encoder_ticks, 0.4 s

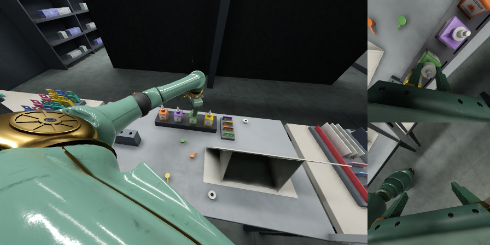R joints 109 13 67 106 23 131 8, 200 -584 439, 0 0 -100, 0 -100 0, 110. L joints 56 35 -46 67 93 -115 -160, 552 338 128, 0 1 -100, 60 80 1, 33. Torso joints 400. Base. Head 39 49. Camera 106 49 635, 51 42 -75, 63 -77 0
3291,2196,2813,3250,2306,3536,2144,110,2691,2450,1521,2810,3103,735,229,33,400,0,0,2048,2495,2603

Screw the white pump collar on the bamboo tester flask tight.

3291,2196,2813,3250,2306,3535,2144,110,2693,2448,1518,2806,3103,730,232,47,400,0,0,2048,2494,2602
